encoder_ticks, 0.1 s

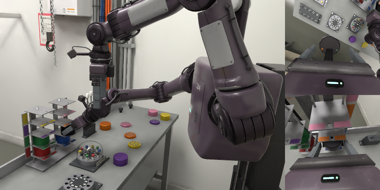R joints 38 53 -46 103 -40 -65 -71, 624 -307 924, 71 -30 -64, -39 -92 0, 76. L joints 160 -4 -136 95 -28 65 -162, 443 -31 1171, 0 0 -100, 0 -100 0, 110. Torso joints 726. Base. Camera 312 738 1424, -1 -96 -29, -100 -1 6
2480,2648,1526,3218,1594,1312,1242,76,3865,2002,502,3126,1733,2789,201,110,726,0,0,2048

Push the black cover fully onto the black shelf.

2454,2659,1534,3263,1581,1287,1270,61,3865,2002,502,3127,1733,2789,201,110,726,0,0,2048
